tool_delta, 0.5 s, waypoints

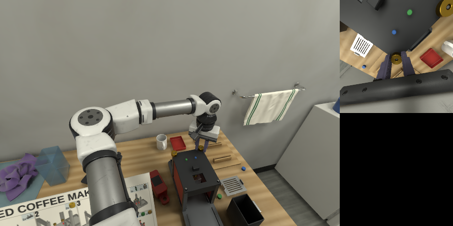R 134 493 450, 0 100 0, -92 0 39, 24. Base. Camera 678, 0 57 82, 100 0 0

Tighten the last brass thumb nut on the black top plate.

R500499500501500632476 B500500500
